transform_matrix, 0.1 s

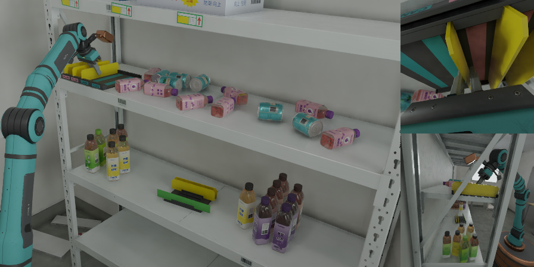R 857 179 545, 49 -11 -87, 21 98 0, 13. Base. Camera -661 -961 1043, 85 33 -40, 38 -92 5
matrix: -0.845 0.214 0.490 0.857 0.186 0.977 -0.106 0.179 -0.502 0.001 -0.865 0.545; gripper: 0.013
base: 0.000 0.000 0.000

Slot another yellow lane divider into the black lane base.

matrix: -0.845 0.214 0.491 0.850 0.186 0.977 -0.107 0.183 -0.502 0.001 -0.865 0.556; gripper: 0.018
